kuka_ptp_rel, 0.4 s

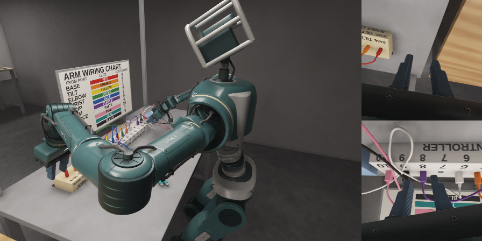R joints 74 69 -96 123 23 -59 66, 508 -294 104, 75 -7 -66, -10 97 -21, 30. L joints 121 83 -114 112 87 -77 29, 445 410 213, 34 0 -94, 0 100 0, 30. Torso joints 403. Base. Camera -63 753 598, 30 -87 -39, -94 -33 3

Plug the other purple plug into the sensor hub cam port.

R: PTP_REL {A1 10.25, A2 -7.54, A3 -4.17, A4 4.18, A5 21.63, A6 -22.09, A7 -24.76}
L: PTP_REL {A1 0.02, A2 0.05, A3 0.01, A4 0.06, A5 -0.02, A6 -0.02, A7 0.02}
